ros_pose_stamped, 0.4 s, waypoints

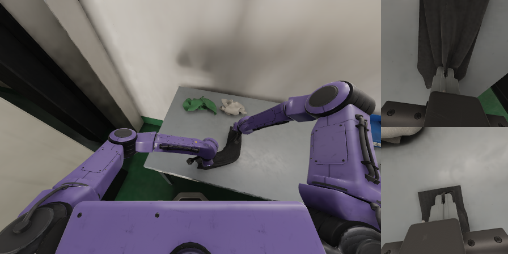R 555 -312 822, 41 -13 -90, -31 -95 0, 4. L 341 -78 820, 0 0 -100, -98 -21 0, 4. Base. Head 0 57. Camera 120 -1 1542, 54 0 -84, 0 -100 0
right_pose: {position: {x: 0.5550, y: -0.3125, z: 0.8224}, orientation: {x: 0.964, y: -0.153, z: 0.216, w: 0.033}}
right_gripper: {position: 0.0043}
left_pose: {position: {x: 0.3406, y: -0.0777, z: 0.8195}, orientation: {x: 0.778, y: -0.629, z: 0.001, w: 0.000}}
left_gripper: {position: 0.0044}
base: {forward: 0.0000, left: 0.0000, turn_left: 0.000}
head: {pan: 0.000, tilt: 1.000}

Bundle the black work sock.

right_pose: {position: {x: 0.5590, y: -0.3065, z: 0.8204}, orientation: {x: 0.964, y: -0.150, z: 0.215, w: 0.035}}
right_gripper: {position: 0.0143}
left_pose: {position: {x: 0.3401, y: -0.0776, z: 0.8183}, orientation: {x: 0.777, y: -0.629, z: -0.001, w: 0.003}}
left_gripper: {position: 0.0144}
